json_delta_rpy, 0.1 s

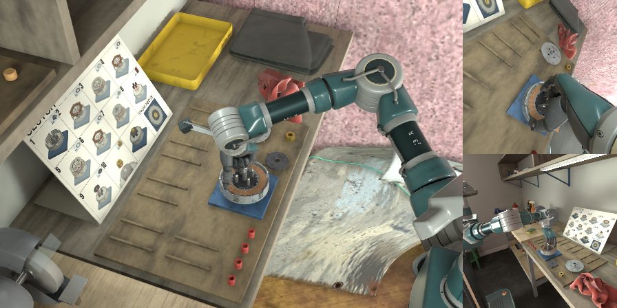R 548 -305 86, -2 22 -98, 6 -97 -22, 45, tips 13 6 122, 15 88 122, 6 44 74, -10 41 65, -22 39 60. Base. Camera 246 503 1084, 24 -64 -73, -94 -35 0

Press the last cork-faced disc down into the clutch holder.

{"arm": {"position": {"x": -1.2, "y": -1.3, "z": 7.1}, "rotation": {"roll": -0.9, "pitch": -0.2, "yaw": 0.0}}}
